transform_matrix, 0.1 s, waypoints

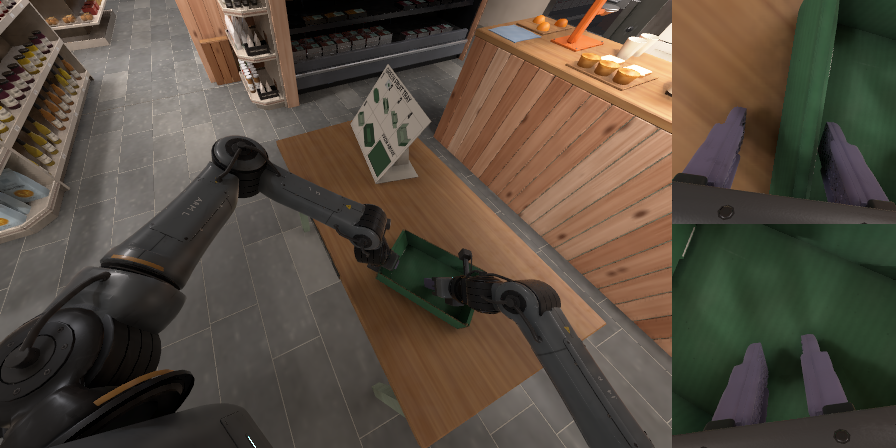R 581 -34 21, 24 35 -90, 69 -72 -10, 30. L 541 123 31, 44 -9 -89, 12 -98 16, 61. Base. Camera 213 46 706, 40 36 -84, 66 -75 0
right matrix: 0.688 0.686 0.238 0.581 0.597 -0.721 0.353 -0.034 0.414 -0.101 -0.905 0.021; gripper: 0.030
left matrix: 0.890 0.121 0.441 0.541 0.177 -0.980 -0.089 0.123 0.421 0.157 -0.893 0.031; gripper: 0.061
base: 0.000 0.000 0.000

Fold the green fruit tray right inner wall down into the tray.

right matrix: 0.691 0.685 0.229 0.578 0.595 -0.720 0.358 -0.033 0.410 -0.111 -0.905 0.016
left matrix: 0.898 0.124 0.423 0.540 0.113 -0.992 0.051 0.123 0.426 0.002 -0.905 0.023; gripper: 0.060
